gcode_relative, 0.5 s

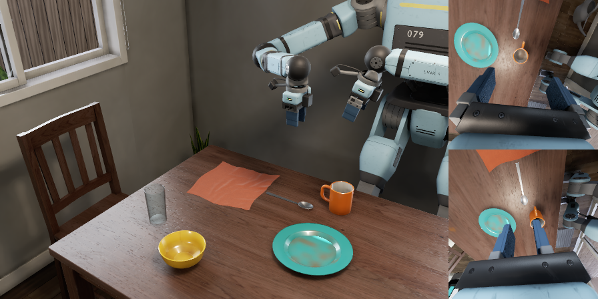R 595 -281 320, 0 0 -100, -100 1 0, 35. L 548 -106 377, 3 -30 -96, -100 -7 0, 94. Camera 1816 351 939, -70 -53 -47, -59 81 -3

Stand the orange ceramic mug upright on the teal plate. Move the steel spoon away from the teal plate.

T1 G91 G1 X-0.1 Y0.1 Z-42.7
T2 G91 G1 X-0.1 Y0.0 Z-41.9
